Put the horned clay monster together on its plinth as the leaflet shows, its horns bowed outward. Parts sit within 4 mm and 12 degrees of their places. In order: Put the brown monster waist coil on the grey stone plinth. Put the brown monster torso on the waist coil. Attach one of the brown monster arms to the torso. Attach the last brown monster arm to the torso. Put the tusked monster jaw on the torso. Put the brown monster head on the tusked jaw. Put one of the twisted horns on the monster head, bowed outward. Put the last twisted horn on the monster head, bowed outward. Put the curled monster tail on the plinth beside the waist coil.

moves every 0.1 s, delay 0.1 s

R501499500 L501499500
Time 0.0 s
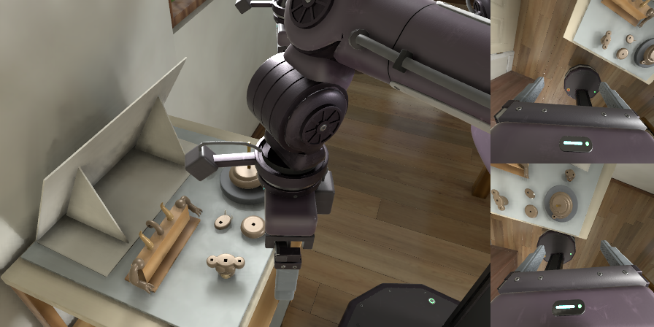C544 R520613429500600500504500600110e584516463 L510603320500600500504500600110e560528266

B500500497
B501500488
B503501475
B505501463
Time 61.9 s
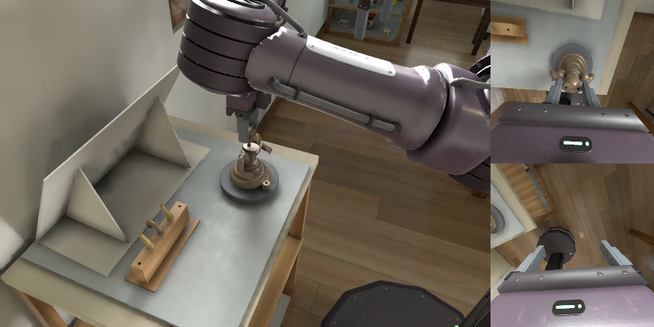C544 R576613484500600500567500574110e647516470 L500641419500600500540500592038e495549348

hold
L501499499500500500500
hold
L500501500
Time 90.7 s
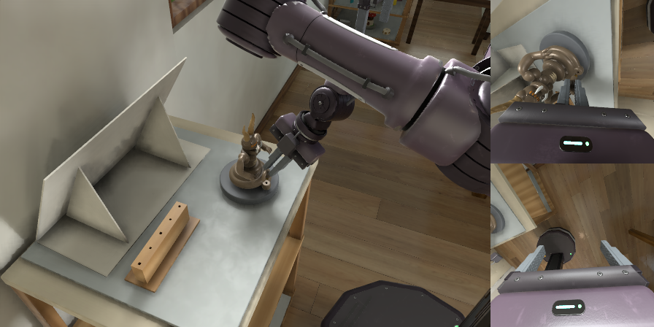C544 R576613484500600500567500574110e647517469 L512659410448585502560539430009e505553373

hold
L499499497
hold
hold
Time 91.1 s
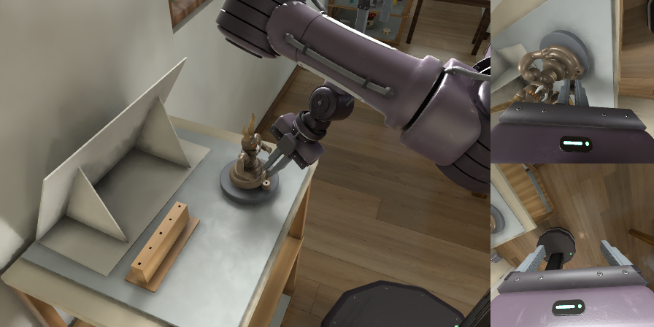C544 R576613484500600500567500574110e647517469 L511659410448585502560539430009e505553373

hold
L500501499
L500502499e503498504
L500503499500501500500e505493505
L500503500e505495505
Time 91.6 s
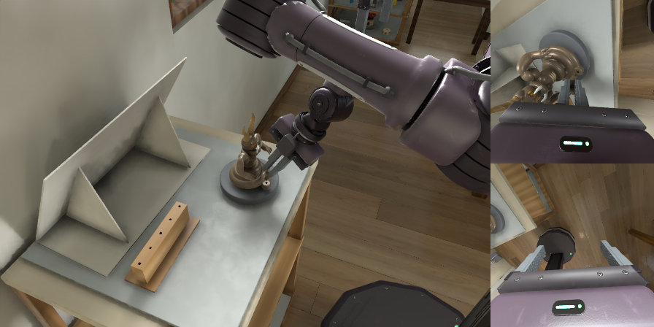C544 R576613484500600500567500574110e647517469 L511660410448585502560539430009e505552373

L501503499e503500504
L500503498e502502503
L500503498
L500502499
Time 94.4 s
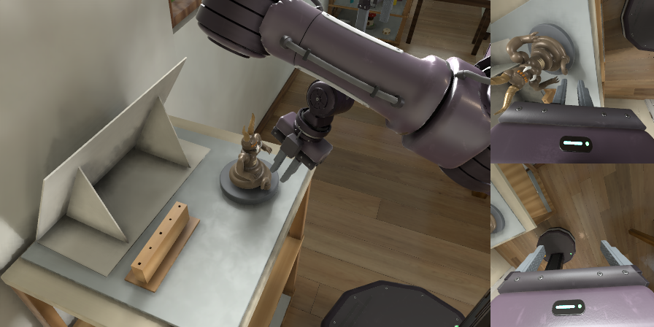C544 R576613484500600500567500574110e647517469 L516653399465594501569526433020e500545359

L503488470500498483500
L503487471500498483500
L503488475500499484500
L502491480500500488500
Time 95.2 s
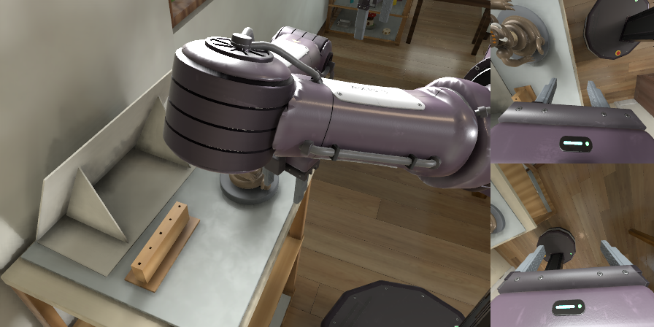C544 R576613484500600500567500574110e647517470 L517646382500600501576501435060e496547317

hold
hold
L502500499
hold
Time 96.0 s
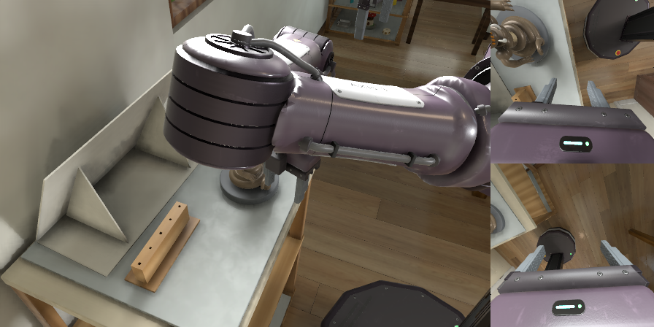C544 R576613484500600500567500574110e647517470 L517646382500600500576500435060e496547318

hold
hold
hold
hold
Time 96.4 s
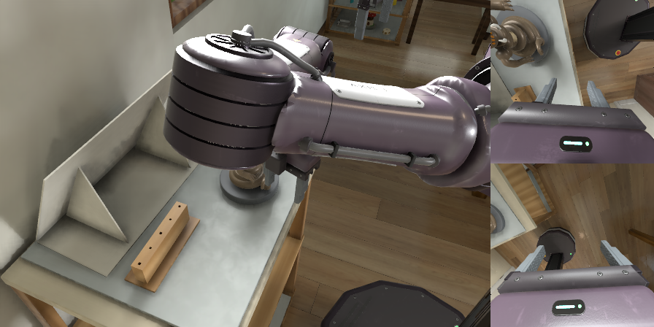C544 R576613484500600500567500574110e647517470 L517646382500600500576500435060e496547318

done
